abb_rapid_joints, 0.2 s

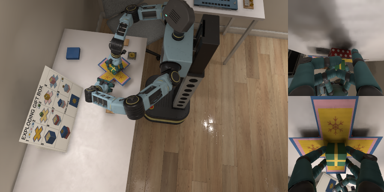R joints 76 6 -75 96 68 -91 -60, 421 109 867, 16 22 -96, -82 57 0, 39, tips 19 -27 131, 19 28 130, -19 27 131, -19 -28 130. L joints -55 127 31 94 -17 65 -18, 442 209 858, -21 -68 -70, 95 -30 0, 28, tips 19 47 139, 19 3 100, -19 -6 106, -19 7 106. Torso joints 585. Base. Camera 171 764 2118, 2 -37 -93, -99 -12 2
T_ROB_R: MoveAbsJ [75.6,5.6,-75.3,95.6,68.3,-90.7,-59.5], vmax, fine, tool0;
T_ROB_R: g_MoveTo 39.0;
T_ROB_R: Set_thumb [18.6,-27.4,130.7];
T_ROB_R: Set_index [18.6,27.8,130.3];
T_ROB_R: Set_middle [-18.6,27.4,131.2];
T_ROB_R: Set_ring [-18.6,-27.9,130.3];
T_ROB_L: MoveAbsJ [-55.0,127.3,30.7,93.6,-17.3,65.0,-18.0], vmax, fine, tool0;
T_ROB_L: g_MoveTo 28.4;
T_ROB_L: Set_thumb [18.8,47.2,139.2];
T_ROB_L: Set_index [18.6,2.6,100.2];
T_ROB_L: Set_middle [-18.6,-6.1,106.3];
T_ROB_L: Set_ring [-18.6,7.0,106.2];
Set_torso [584.6];
Set_base [0.0,0.0,0.0];

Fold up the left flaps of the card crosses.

T_ROB_R: MoveAbsJ [75.5,5.5,-75.4,95.5,68.2,-90.6,-59.6], vmax, fine, tool0;
T_ROB_R: g_MoveTo 24.1;
T_ROB_R: Set_thumb [18.6,-19.4,128.9];
T_ROB_R: Set_index [18.6,14.9,126.9];
T_ROB_R: Set_middle [-18.6,15.3,128.9];
T_ROB_R: Set_ring [-18.6,-14.9,126.9];
T_ROB_L: MoveAbsJ [-52.8,127.0,30.6,94.1,-17.3,66.4,-16.6], vmax, fine, tool0;
T_ROB_L: g_MoveTo 28.1;
T_ROB_L: Set_thumb [18.8,47.5,139.3];
T_ROB_L: Set_index [18.6,3.2,99.5];
T_ROB_L: Set_middle [-18.6,-4.4,105.2];
T_ROB_L: Set_ring [-18.6,5.4,105.3];
Set_base [-0.2,0.2,0.0];
